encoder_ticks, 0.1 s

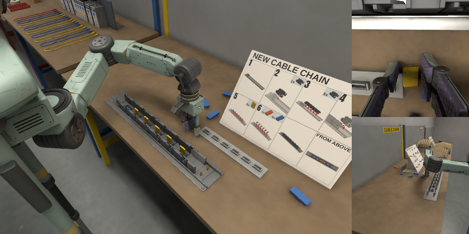R joints -42 101 83 119 -105 -85 -77, 621 -157 21, 0 -10 -99, 1 99 -10, 33. Torso joints 611. Base. Camera 182 -585 643, 47 57 -67, 75 -67 -4
1566,3201,2994,3404,859,1084,1170,33,611,0,0,2048

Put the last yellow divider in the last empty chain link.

1562,3199,2992,3408,862,1088,1170,0,611,0,0,2048
